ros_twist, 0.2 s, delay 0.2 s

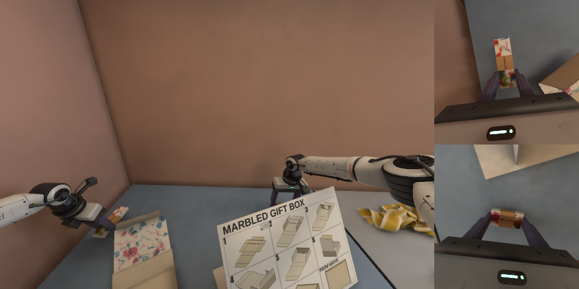R 561 -489 39, 10 -4 -99, 35 94 0, 84. L 679 267 64, 33 -14 -93, -41 -91 0, 44. Base. Camera 158 -29 582, 88 -29 -39, -31 -95 0

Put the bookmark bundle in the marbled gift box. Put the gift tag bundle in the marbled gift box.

right_twist: {linear: {x: 0.005, y: 0.002, z: 0.018}, angular: {x: 0.00, y: 0.00, z: 0.00}}
right_gripper: {position: 0.073}
left_twist: {linear: {x: -0.060, y: -0.058, z: 0.201}, angular: {x: 0.03, y: 0.05, z: -0.50}}
left_gripper: {position: 0.033}
cmd_vel: {linear: {x: 0.000, y: 0.000}, angular: {z: 0.00}}
